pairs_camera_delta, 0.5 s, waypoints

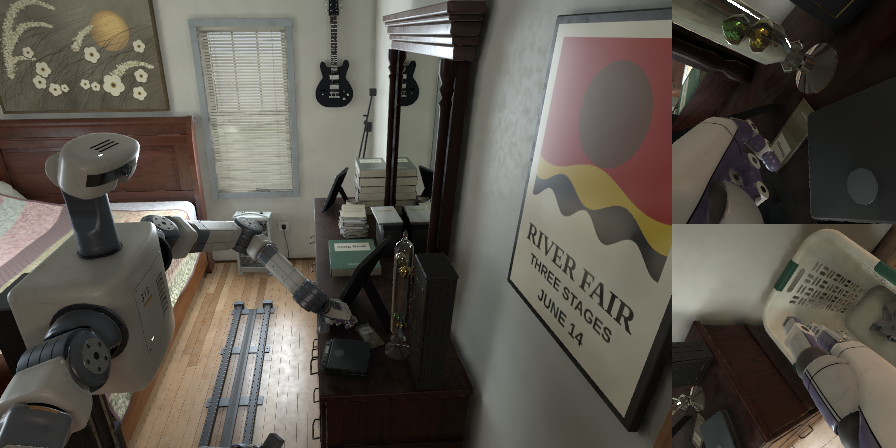R -74 413 836, 22 -24 94, 60 80 6, 30, tips 55 104 74, 27 143 97, 4 153 102, -18 145 98, -40 123 85. L 2 343 1356, -11 74 67, -94 14 -32, 39, tips 15 -9 117, 15 -83 114, 7 -43 75, -10 -40 66, -21 -39 59. Base. Camera 1852, -1 -91 -41

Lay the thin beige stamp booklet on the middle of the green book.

R: position x=+0 y=+0 z=+0 grip=+1 thumb thumb_x=+1 thumb_y=+0 thumb_z=+1 index index_x=+0 index_y=-1 index_z=+0 middle middle_x=+0 middle_y=+0 middle_z=+0 ring ring_x=+0 ring_y=+0 ring_z=+0 little little_x=+1 little_y=+0 little_z=+0 | L: position x=+119 y=+22 z=+98 rotation rx=+0.0 ry=+0.2 rz=-0.3 grip=-3 thumb thumb_x=+0 thumb_y=-3 thumb_z=-4 index index_x=+0 index_y=+0 index_z=-1 middle middle_x=+0 middle_y=+0 middle_z=-1 ring ring_x=+0 ring_y=+0 ring_z=+0 little little_x=+1 little_y=-1 little_z=+0
